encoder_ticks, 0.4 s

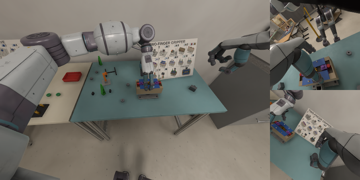R joints 123 77 -84 125 84 -67 25, 614 -298 300, 0 0 -100, 90 43 0, 13, tips 24 34 133, 26 82 135, 9 54 93. L joints 111 31 -88 93 124 -92 -94, 619 27 152, -1 -2 -100, 91 41 -1, 110, tips 21 7 153, 33 -121 156, 9 -126 155. Torso joints 459. Base. Head 11 51. Camera 202 13 561, 62 12 -77, 18 -98 0
3453,2924,1094,3471,3007,1291,2336,13,24,34,133,26,82,135,9,54,93,3307,2404,1046,3105,3454,1002,977,110,21,7,153,33,-121,156,9,-126,155,459,0,0,2048,2169,2625

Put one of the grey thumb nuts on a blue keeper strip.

3454,2924,1095,3471,3007,1289,2337,14,24,34,133,25,82,135,9,54,93,3312,2480,1048,3116,3463,1080,1083,82,21,-11,154,34,-111,155,9,-108,155,458,0,0,2048,2169,2625
